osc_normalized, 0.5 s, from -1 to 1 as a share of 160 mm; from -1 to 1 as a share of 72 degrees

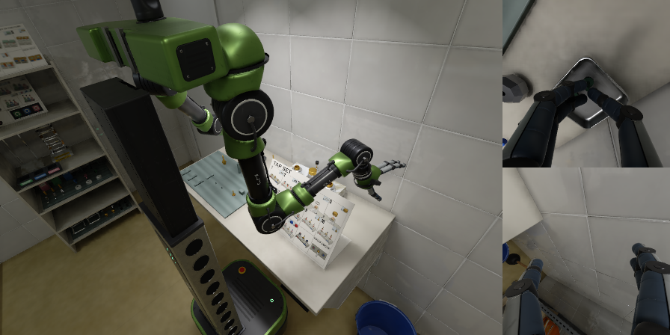R 539 -435 294, 78 -37 -50, 51 -9 86, 126, tips 0 -75 146, 12 74 147, -12 74 147. L 614 494 43, -4 -4 -100, 76 65 -6, 0, tips 0 10 145, 12 -7 147, -12 -5 146. Base. Camera -227 -632 939, 48 63 -61, 73 -67 -12

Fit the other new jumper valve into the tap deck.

[0.000, 0.000, 0.000, 0.000, 0.000, 0.000, -1.00, 0.000, 0.000, 0.000, 0.000, 0.000, 0.000, 0.000, 0.000, 0.000, -0.016, -0.006, 0.083, 0.000, 0.000, 0.007, 0.74, 0.000, 0.037, 0.001, 0.000, -0.054, 0.001, 0.000, -0.060, 0.006, 0.000, 0.000, 0.000]
